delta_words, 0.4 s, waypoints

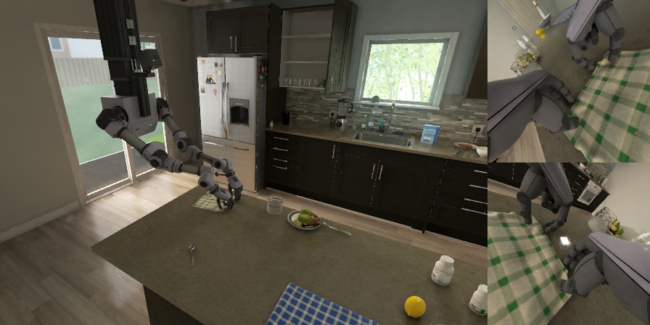R -112 837 1366, 1 100 1, 99 -1 16, 31, tips 15 24 124, 23 70 125, 5 70 125, -11 40 66, -27 38 59. L -63 837 1484, 0 100 -1, -61 1 79, 31, tips 15 -24 124, 23 -70 125, 5 -70 125, -11 -40 66, -27 -38 59. Base. Camera 852, 0 37 93, 100 0 0

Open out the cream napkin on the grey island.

R down 3 open 1t500500500i500500500m500500500r500500500l500500500 L down 1t499500500i500500500m500501500r500500500l500500500 B500500500
